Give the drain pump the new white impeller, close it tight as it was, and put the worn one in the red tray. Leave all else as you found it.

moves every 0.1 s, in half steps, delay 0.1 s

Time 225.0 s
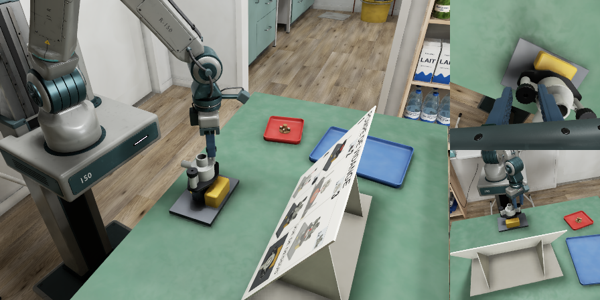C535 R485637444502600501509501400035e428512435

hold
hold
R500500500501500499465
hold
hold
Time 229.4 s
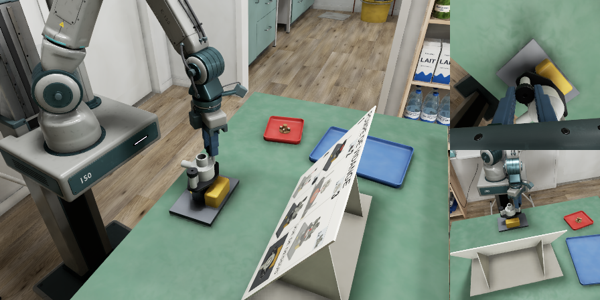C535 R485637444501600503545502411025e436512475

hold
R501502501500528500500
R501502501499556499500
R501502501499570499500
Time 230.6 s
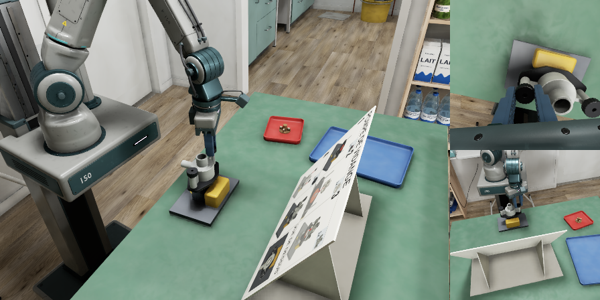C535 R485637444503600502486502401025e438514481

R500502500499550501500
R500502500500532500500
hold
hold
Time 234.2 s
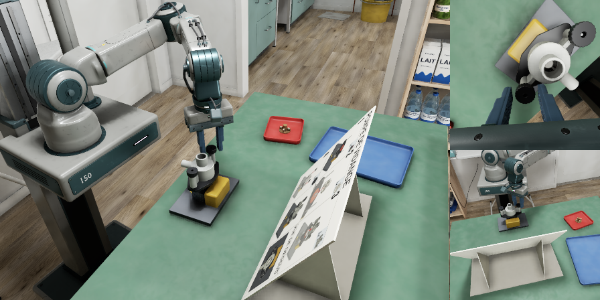C535 R486637443502600499407502463035e458577527

R501502501500438500500e497490500
R501502501500424500500
R500502500500414500500e496480498
R499500499500412500500
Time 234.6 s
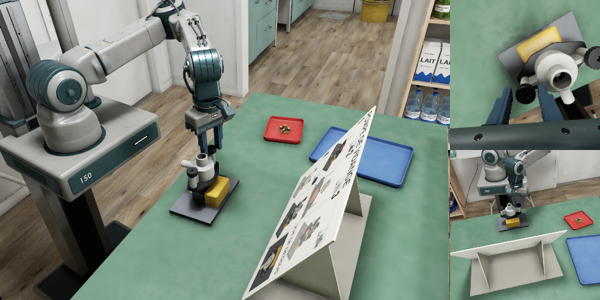C535 R486637444503600500430502429035e458575527

R499498499500420500500e496482498
R500498500500436500500
R501500499500454500500
R500500500500472500500
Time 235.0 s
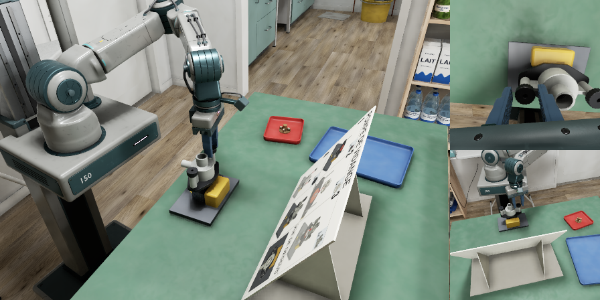C535 R486637444502600501478502402035e457571526

R500500500500486500500
R500500500
hold
hold
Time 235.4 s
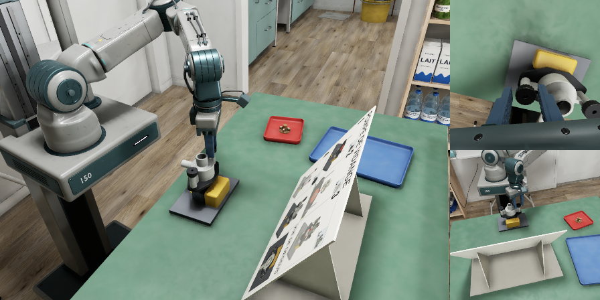C535 R486637444502600502492502400035e457569526

R500500500500502500465
hold
hold
hold
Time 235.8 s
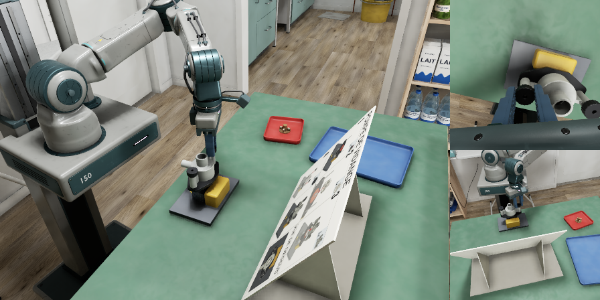C535 R486637444502600502491502400025e457569526

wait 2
R500500500500514500500
R500500500500528500500e503514503
R500500500500536500500
R500500500500534500500
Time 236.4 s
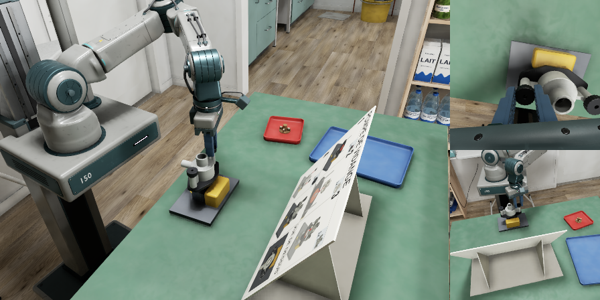C535 R486637444502600501480502402025e457570526

R500500500500522500500
hold
hold
R499500501500518500500
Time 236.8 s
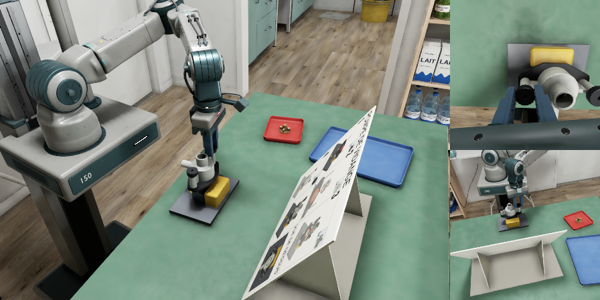C535 R486637444502600501469502405025e457571526

R499500501500530500500
R500500500500536500500e503514503
R500500500500536500500
R500500500500526500500
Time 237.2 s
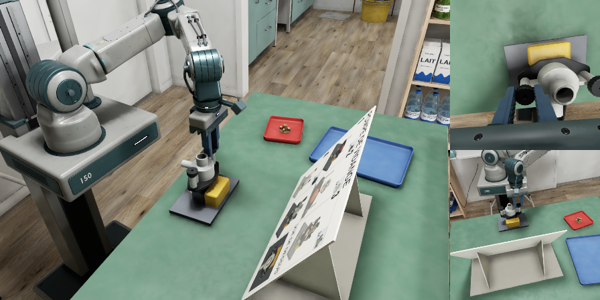C535 R486637444502600501453502412025e457572527

hold
hold
R500500500500504500515
R500500500500504500513
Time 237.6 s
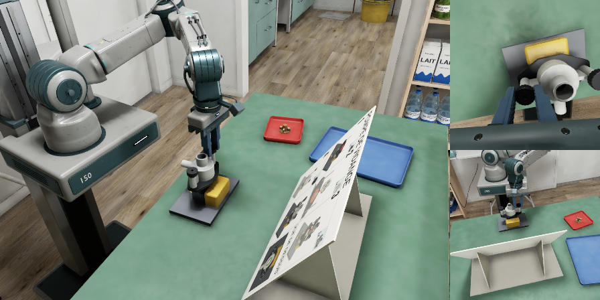C535 R486637444502600500447502415025e458573527

hold
hold
hold
hold
R500484500
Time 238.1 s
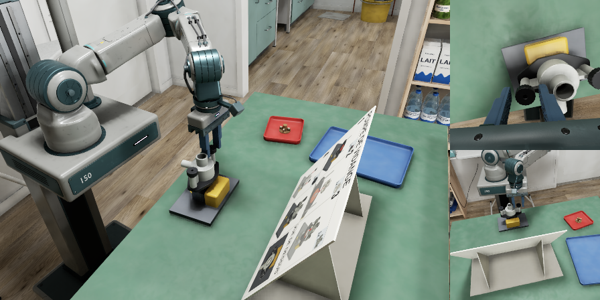C535 R486637444502600500445501416038e458573527

R499466501
R500444503500498500500e490474501
R500432506500496500500e487470501
R503422509500492500500e482460501
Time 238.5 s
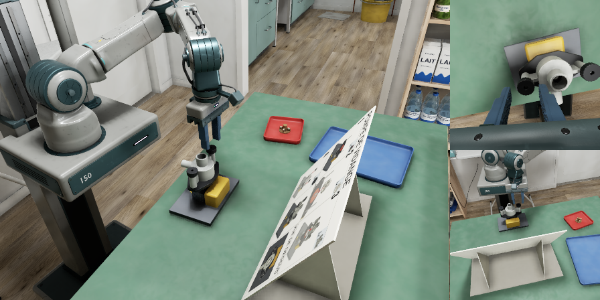C535 R486629444502600500446501416038e456570527

R502416511500486500500e479456501
R502412514500478500500e476454501
R502412517500476500500
R502422517500478500500
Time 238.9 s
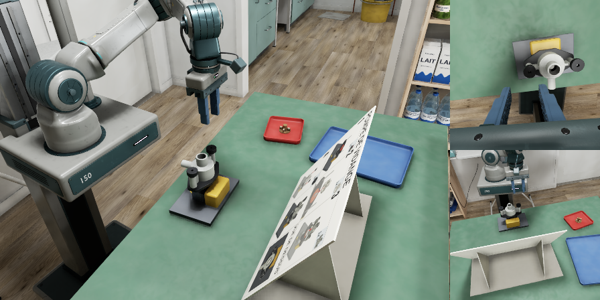C535 R487612447503600500456501410038e452561527

R501434516501480501500
R500452511501484501500
R498468504500490500500
R499484501
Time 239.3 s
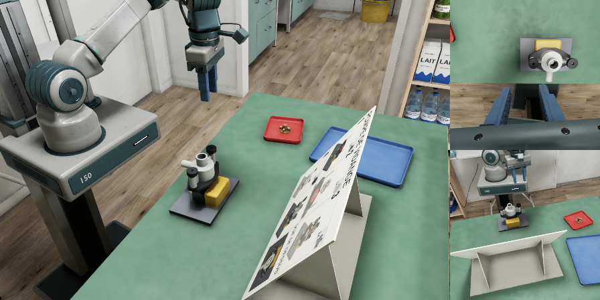C535 R487599450502600501468501405038e447553527

hold
hold
R500500500
hold
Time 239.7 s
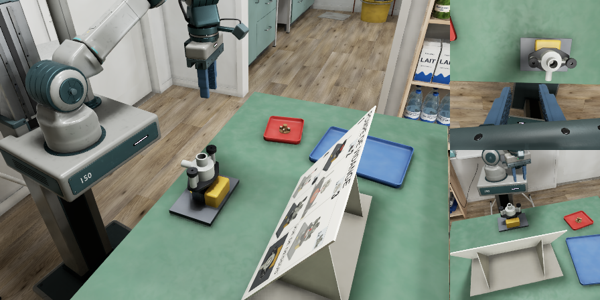C535 R487598450503600501469501405038e446552527

hold
hold
hold
hold
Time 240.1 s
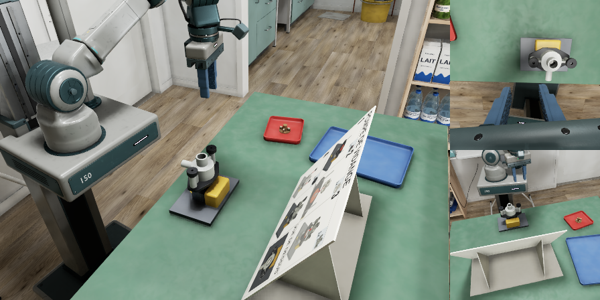C535 R487598450502600501469501405038e446552527

hold
hold
hold
hold
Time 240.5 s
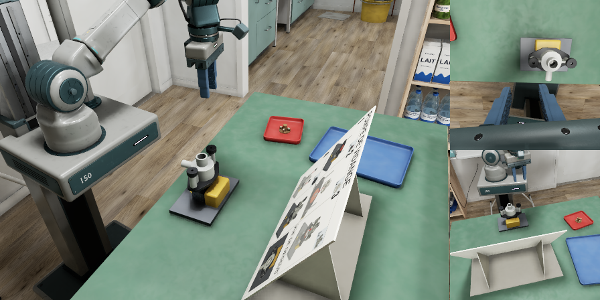C535 R487598450502600501469501405038e446552527

done
